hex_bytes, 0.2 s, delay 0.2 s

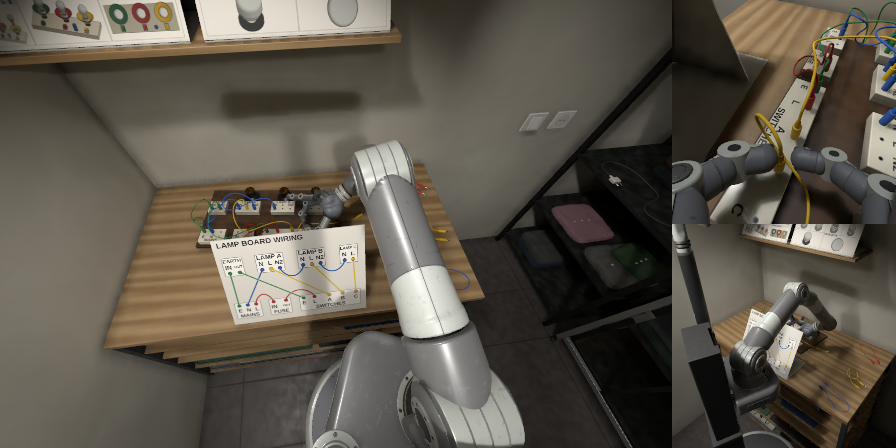R -118 792 548, -76 58 -30, -39 -3 92, 11, tips 0 -18 158, 30 122 160, 0 16 160, -30 125 157. Base. Head 16 55. Camera 875, 0 82 57, 100 0 0

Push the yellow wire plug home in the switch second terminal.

7E17F9822800800800FFF8008198018007F380A8007D6801800800800800800800800800
